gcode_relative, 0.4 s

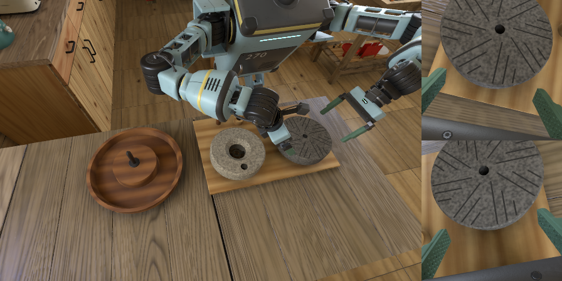R 536 -138 109, 0 57 -82, 100 0 0, 110. L 535 57 109, 0 -57 -82, -100 0 0, 110. Base. Camera 818 -470 634, -52 17 -84, 26 96 3

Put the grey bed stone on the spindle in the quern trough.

T1 G91 G1 X1.3 Y0.3 Z-13.5 A0.5 B0.1 C-0.5 S110.0
T2 G91 G1 X1.0 Y-2.3 Z-13.1
